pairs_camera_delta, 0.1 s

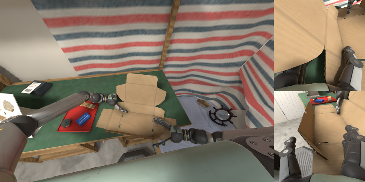R 117 253 560, -94 6 35, 18 -75 63, 126, tips 0 -74 145, 23 73 147, 0 72 147, -23 73 147. L -75 83 709, 95 16 27, -6 94 -34, 64, tips 0 78 142, 23 -6 146, 0 -5 146, -23 -3 145. Base. Head -10 50. Camera 1379, 0 -64 -77

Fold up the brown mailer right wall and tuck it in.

R: position x=-20 y=+2 z=+3 rotation rx=-0.1 ry=-1.0 rz=-1.1 thumb thumb_x=+0 thumb_y=+0 thumb_z=+0 index index_x=+0 index_y=-1 index_z=+0 middle middle_x=+0 middle_y=+0 middle_z=+0 ring ring_x=+0 ring_y=+0 ring_z=+0 | L: position x=-1 y=+4 z=+2 rotation rx=+0.9 ry=-0.3 rz=+0.1 grip=+5 thumb thumb_x=+0 thumb_y=+5 thumb_z=-2 index index_x=+0 index_y=+1 index_z=+0 middle middle_x=+0 middle_y=+1 middle_z=+0 ring ring_x=+0 ring_y=+1 ring_z=+0 | base forward=+0 left=+0 turn_left=+0.0
